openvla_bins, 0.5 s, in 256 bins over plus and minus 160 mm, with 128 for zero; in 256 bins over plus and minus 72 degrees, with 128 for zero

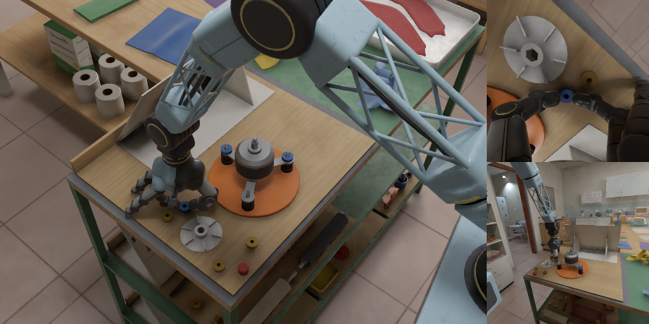R -140 103 1329, 0 64 76, -99 -8 6, 19, tips 0 -25 158, 30 119 161, 0 18 159, -30 120 161. Camera 1102, 0 -64 -77

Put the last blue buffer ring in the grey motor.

166 99 91 128 127 126 6 128 131 128 128 118 135 128 124 126 128 119 134
